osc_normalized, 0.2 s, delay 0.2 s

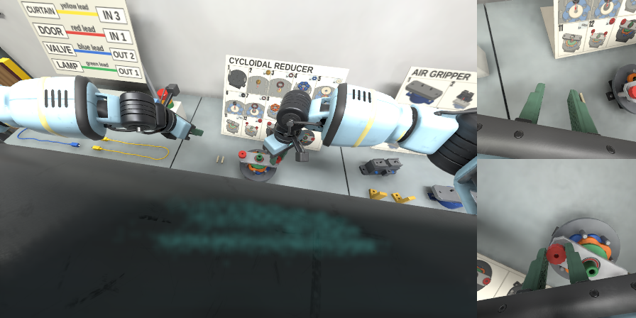R 402 -65 947, 0 0 -100, -67 75 0, 26. L 443 223 995, 53 -29 -79, -48 -88 0, 35. Base. Camera 77 12 1430, 53 9 -84, 17 -99 0

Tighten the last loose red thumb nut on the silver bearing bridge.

[0.000, 0.000, -0.003, 0.000, 0.000, -0.652, 1.00, 0.000, 0.000, 0.000, 0.000, 0.000, 0.000, 0.36, 0.000, 0.000, 0.000]
